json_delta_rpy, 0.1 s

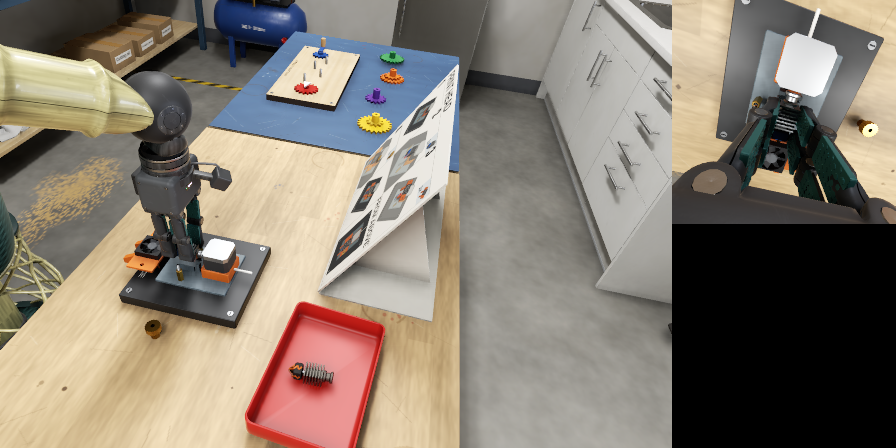R 628 124 74, 0 0 -100, 22 -98 0, 21. Camera 1025 -255 573, -26 71 -65, 91 41 8

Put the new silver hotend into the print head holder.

{"arm": {"position": {"x": -0.4, "y": 0.4, "z": -1.0}, "grip": 0.10}}
